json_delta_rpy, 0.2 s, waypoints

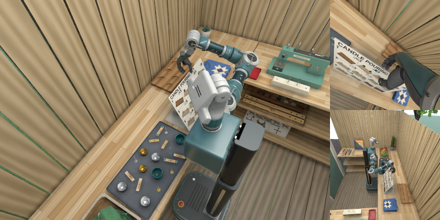R 363 -411 325, -38 1 -93, 93 -2 -38, 36, tips 15 21 124, 24 72 126, 6 73 125, -10 40 67, -21 39 60. Base. Camera -61 449 1187, 36 -49 -79, -86 -51 -6

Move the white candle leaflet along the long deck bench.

{"arm": {"position": {"x": 2.0, "y": -9.9, "z": -4.8}, "rotation": {"roll": 0.0, "pitch": -0.8, "yaw": 0.1}, "thumb": {"thumb_x": -0.4, "thumb_y": -0.2, "thumb_z": 0.3}, "index": {"index_x": 0.1, "index_y": 0.2, "index_z": 0.0}, "middle": {"middle_x": 0.0, "middle_y": 0.2, "middle_z": 0.1}, "ring": {"ring_x": -0.1, "ring_y": 0.1, "ring_z": -0.4}, "little": {"little_x": -0.5, "little_y": 0.0, "little_z": 0.0}}, "base": {"forward": -0.3, "left": 0.2, "turn_left": 0.0}}
